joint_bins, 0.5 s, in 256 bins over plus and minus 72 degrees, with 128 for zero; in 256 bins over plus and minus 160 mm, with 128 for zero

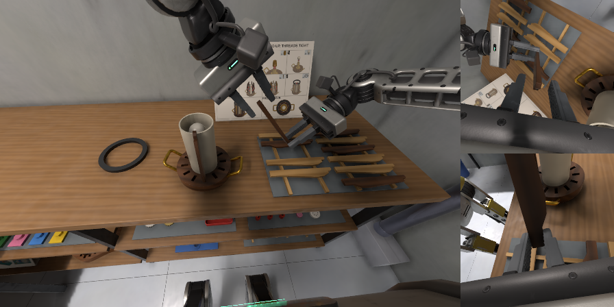R joints 108 60 -125 92 -25 68 82, 420 -201 130, -19 77 -61, 97 25 0, 20. L joints 137 16 -119 106 -42 33 81, 393 -89 266, 15 -59 -79, -19 77 -61, 36. Torso joints 416. Base. Head -5 48. Camera 119 -7 428, 67 -6 -74, -9 -100 0

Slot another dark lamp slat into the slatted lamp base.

128 128 128 128 128 128 128 0 127 127 127 128 127 126 128 1 128 128 128 128 128 128
